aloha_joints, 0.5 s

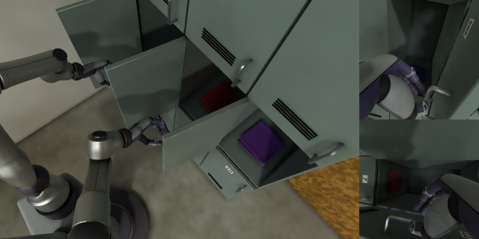R joints -54 37 117 -95 57 65, 482 77 1024, 50 -58 -65, 77 64 2, 21, tips 17 33 137, 24 71 138, 6 70 138, -14 71 134. L joints 23 1 110 46 23 -23, 468 372 1024, 36 -59 -72, -86 -51 -1, 20, tips 16 -33 136, 24 -70 138, 5 -71 138, -14 -71 134. Camera 325 -173 1931, 27 27 -92, 81 -58 6
[0.406, 0.026, 1.925, 0.800, 0.402, -0.398, 0.19, 0.016, -0.033, 0.136, 0.024, -0.070, 0.138, 0.005, -0.071, 0.138, -0.014, -0.071, 0.134, -0.939, 0.637, 2.043, -1.664, 0.999, 1.142, 0.20, 0.017, 0.033, 0.137, 0.024, 0.071, 0.138, 0.006, 0.070, 0.138, -0.014, 0.071, 0.134]

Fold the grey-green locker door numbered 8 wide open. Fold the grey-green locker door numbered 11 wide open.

[0.581, -0.148, 2.029, 0.802, 0.488, -0.423, 0.58, 0.016, -0.010, 0.136, 0.026, -0.092, 0.138, 0.005, -0.092, 0.138, -0.016, -0.093, 0.134, -1.113, 0.557, 2.170, -1.626, 0.915, 1.270, 0.56, 0.017, 0.012, 0.137, 0.026, 0.091, 0.138, 0.005, 0.092, 0.138, -0.015, 0.088, 0.134]
